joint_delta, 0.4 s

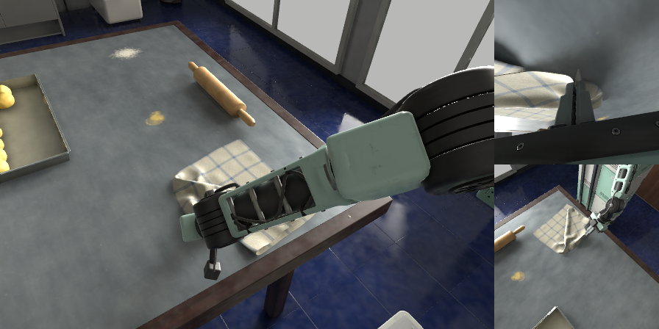R joints -81 67 -29 81 -16 31 99, 607 373 46, 55 -14 -82, 26 96 2, 2. Torso joints 686. Camera 199 568 665, 58 -42 -69, -55 -84 5

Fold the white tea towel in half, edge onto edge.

R603391584578556428451501
